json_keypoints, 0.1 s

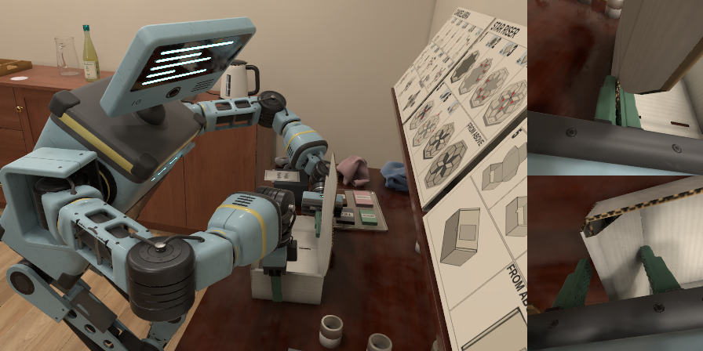R 501 -134 40, 10 1 -99, -11 99 0, 60. L 573 81 59, 9 -93 -37, -99 -11 3, 2. Base. Camera 609 -874 669, -18 88 -43, 98 22 4
{"right": {"points": [488.9, -135.6, 159.4, 505.8, -173.6, 40.0, 496.9, -94.3, 40.1]}, "left": {"points": [562.5, 192.5, 102.4, 562.1, 80.1, 58.8, 584.4, 82.5, 58.2]}, "base": [0.0, 0.0, 0.000]}

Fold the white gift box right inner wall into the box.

{"right": {"points": [488.7, -132.7, 156.4, 504.7, -163.5, 37.0, 497.3, -98.7, 37.1]}, "left": {"points": [562.6, 192.9, 102.1, 563.2, 80.6, 58.8, 583.1, 82.7, 58.3]}, "base": [-0.2, 0.0, 0.000]}
